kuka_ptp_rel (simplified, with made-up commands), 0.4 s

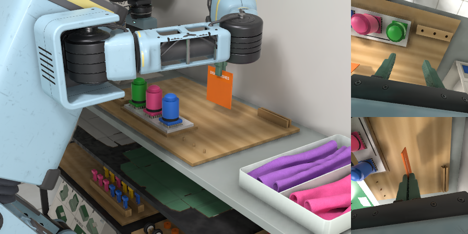R joints 121 22 -84 85 -87 100 -27, 543 -97 157, -5 -3 -100, 100 1 -5, 2. L joints 134 38 -95 119 102 -88 80, 420 134 170, 0 -1 -100, 1 100 -1, 60. Torso joints 382. Base. Camera -385 -1217 612, 52 76 -38, 82 -57 0

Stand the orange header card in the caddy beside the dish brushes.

R: PTP_REL {A1 -0.77, A2 -6.12, A3 0.29, A4 7.88, A5 2.78, A6 0.59, A7 14.33}
R: GRIP(0.0)
L: PTP_REL {A1 -2.21, A2 13.39, A3 -0.37, A4 0.61, A5 -3.16, A6 -1.93, A7 -12.45}
